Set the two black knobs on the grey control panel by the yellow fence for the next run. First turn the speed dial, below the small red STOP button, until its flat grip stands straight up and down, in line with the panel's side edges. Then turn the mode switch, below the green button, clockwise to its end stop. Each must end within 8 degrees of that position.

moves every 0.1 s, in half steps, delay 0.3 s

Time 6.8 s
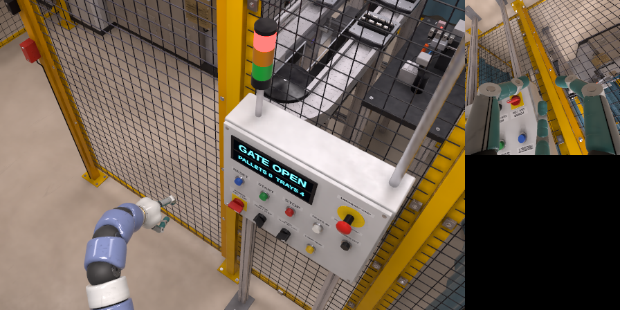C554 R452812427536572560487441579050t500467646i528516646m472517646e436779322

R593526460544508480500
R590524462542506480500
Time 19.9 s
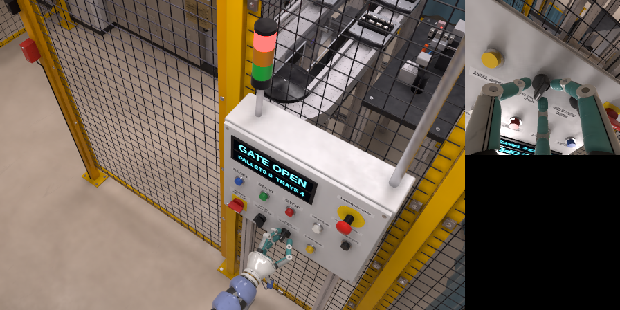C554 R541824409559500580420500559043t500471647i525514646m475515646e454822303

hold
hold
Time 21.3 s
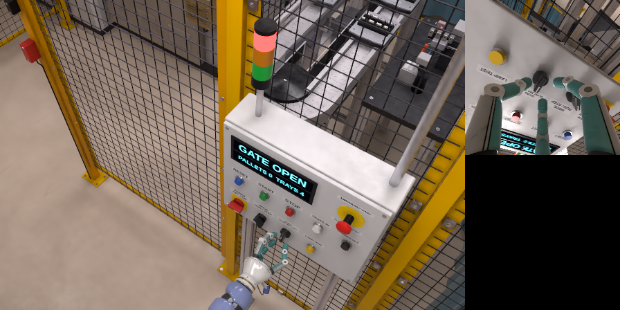C554 R537824404559500581419501559040t500472647i525514647m476514647e453823296

R463502499486500480500
R460504504484500479500
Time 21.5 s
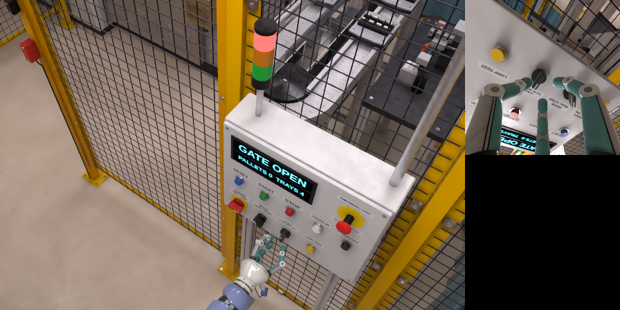C554 R535824403559500581419504559040t500472647i525514647m476514647e452824294

R462504510484500476500
R464502514481500473500
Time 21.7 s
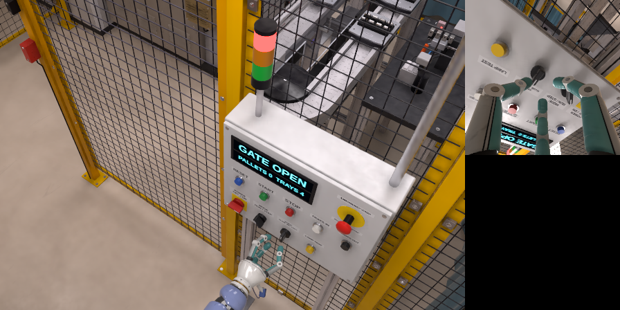C554 R532824403559500581420510559040t500472647i525514647m476514647e451824292

R467500517480500472500
R465498524479500469500
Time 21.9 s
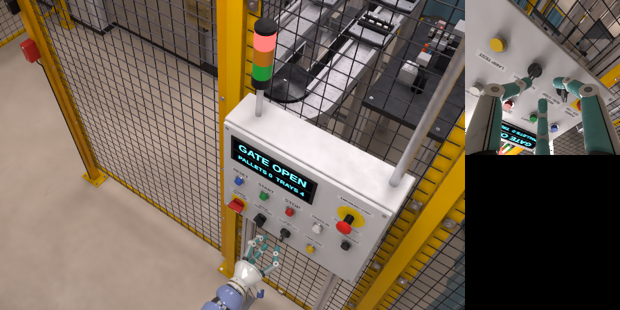C554 R529825403559500581420517558040t500472647i525514647m476514647e450825291

R466496526479500469500
R466496531480500472500
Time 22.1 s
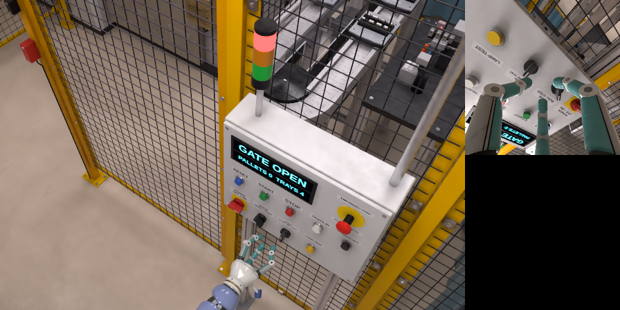C554 R527825404559500581422524557040t500472647i525514647m476514647e449825291

R470498531481500473500e492484521
R475498531482500475500e493484524
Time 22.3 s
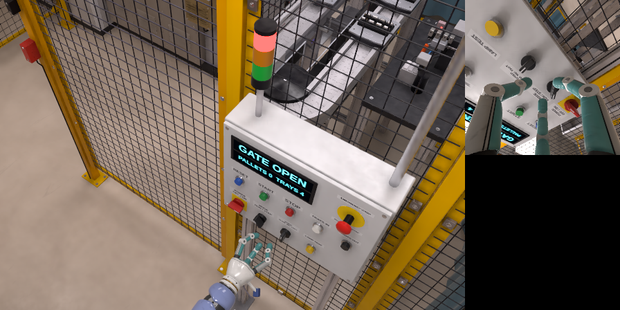C554 R525825405559500581424533556040t500472647i525514647m476514647e448824291

R483498529484500476500
R487502530486502480500
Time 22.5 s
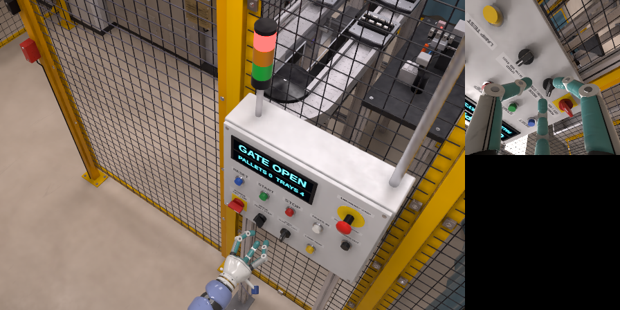C554 R522825407559500581427542553040t500472647i525514647m476514647e447824293

R492502530487502483500
R496502530489500487500
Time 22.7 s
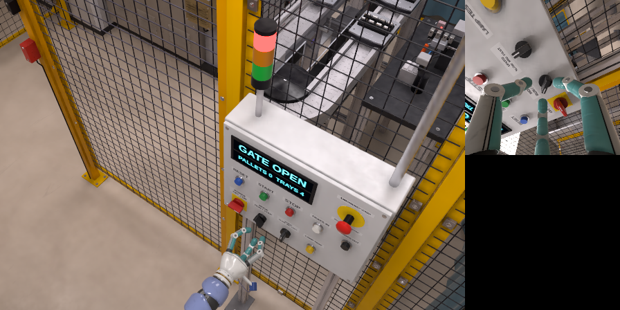C554 R520825410559500581430550551040t500472647i525514647m476514647e447823294

R501502531492500490500
R504502528495500492500
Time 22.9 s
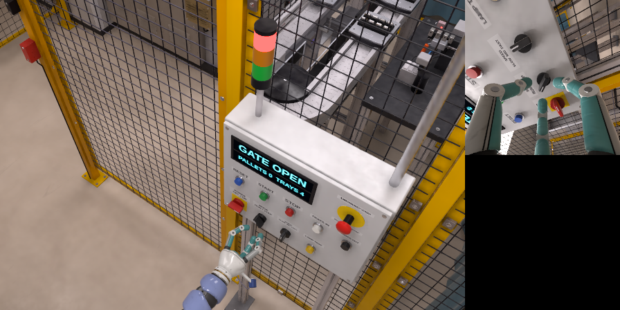C554 R519825412559500581433556549040t500472647i525514647m476514647e446823297

R509500524496500495500
R508500521
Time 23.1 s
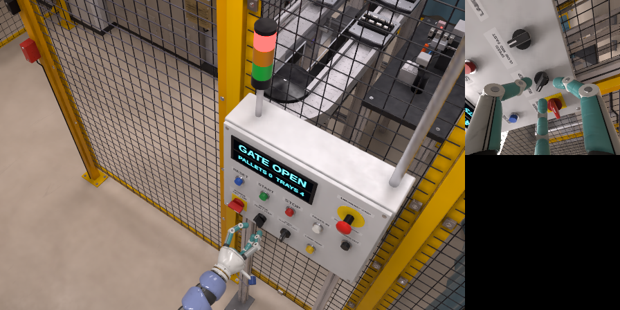C554 R519825414559500581436560547040t500472647i525514647m476514647e445823299

R508496521
R508496521498500499500
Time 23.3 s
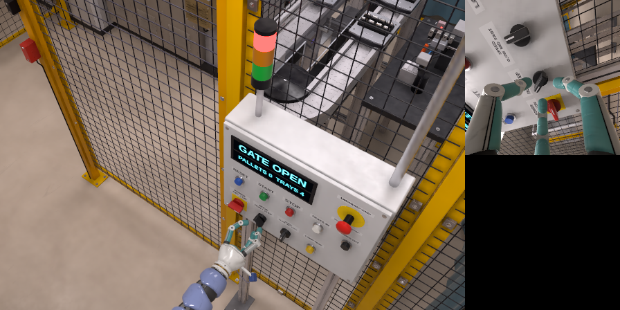C554 R520826417559500581437563546040t500472647i525514647m476514647e444824303

R509494519
hold
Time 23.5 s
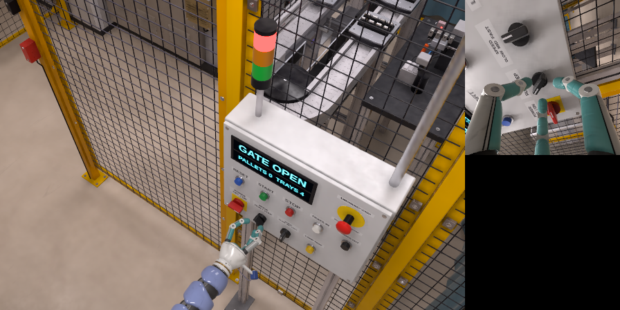C554 R520826418559500581438564546040t500472647i525514647m476514647e444824304

R503498506
hold
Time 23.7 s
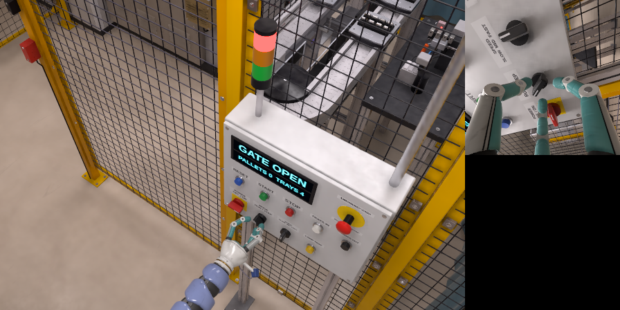C554 R521825420559500581438564545040t500472647i525514647m476514647e444824308

hold
hold
